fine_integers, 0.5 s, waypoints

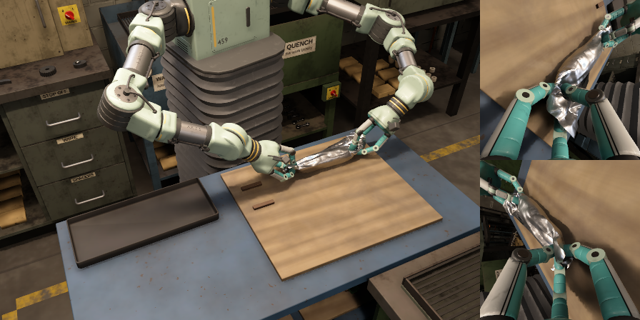R 471 -59 37, 14 75 -65, -12 -64 -76, 1, tips 0 -9 144, 7 4 143, -7 4 143. L 511 153 36, -14 -74 -65, -12 -64 76, 4, tips 0 10 147, 9 -6 147, -9 -5 147. Camera 1253 -711 921, -65 40 -64, 55 83 -4
47143,-5921,3694,-22719,2122,-967,95,0,-922,14416,741,396,14308,-696,354,14304,51071,15271,3558,22766,-2169,-1017,437,0,957,14714,927,-559,14664,-877,-514,14697

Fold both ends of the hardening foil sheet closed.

47272,-5661,4164,-24954,2309,-763,1776,0,1095,13086,-1720,-984,12332,1787,-1026,12324,51117,14933,4115,24970,-2373,-795,0,0,535,14637,130,-22,14728,-380,-222,14688
